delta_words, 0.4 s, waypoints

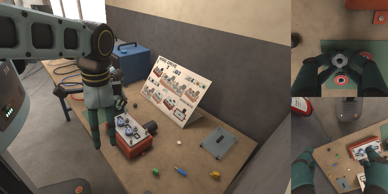R -99 305 292, 0 100 0, -30 0 96, 112, tips 19 -66 131, 19 66 131, -19 66 131, -19 -66 131. L -135 618 730, 0 100 0, -77 0 -64, 13, tips 19 15 130, 19 -14 130, -19 -12 130, -19 13 130. Base. Camera 1456, 3 58 81, 100 -6 0

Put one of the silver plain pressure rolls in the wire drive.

R right 0 L up 10 close 13t499487494i500522489m500519490r500480489
